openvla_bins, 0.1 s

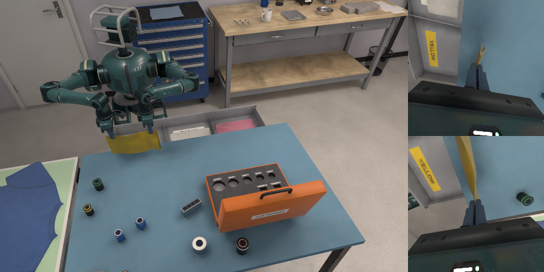R -446 0 1329, 3 73 69, 18 67 -72, 2. L -263 -26 1349, 3 72 69, 18 67 -72, 2. Base. Camera 1857, -3 -73 -69

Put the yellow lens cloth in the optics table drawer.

128 122 134 128 128 128 1 127 122 134 128 127 127 1 128 128 128
